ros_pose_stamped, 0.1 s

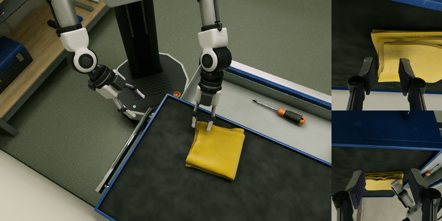R 653 -130 1055, 36 48 -80, -80 60 0, 60. L 763 60 1011, 45 -29 -84, 57 82 2, 34. Camera 1087 -117 1766, -47 9 -88, 28 96 -5
right_pose: {position: {x: 0.6532, y: -0.1296, z: 1.0546}, orientation: {x: -0.424, y: 0.849, z: 0.140, w: 0.283}}
right_gripper: {position: 0.0603}
left_pose: {position: {x: 0.7625, y: 0.0599, z: 1.0112}, orientation: {x: 0.288, y: 0.916, z: -0.075, w: 0.270}}
left_gripper: {position: 0.0344}

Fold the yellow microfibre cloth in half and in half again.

right_pose: {position: {x: 0.6533, y: -0.1295, z: 1.0546}, orientation: {x: -0.424, y: 0.849, z: 0.141, w: 0.283}}
left_pose: {position: {x: 0.7630, y: 0.0611, z: 1.0088}, orientation: {x: 0.288, y: 0.916, z: -0.075, w: 0.270}}
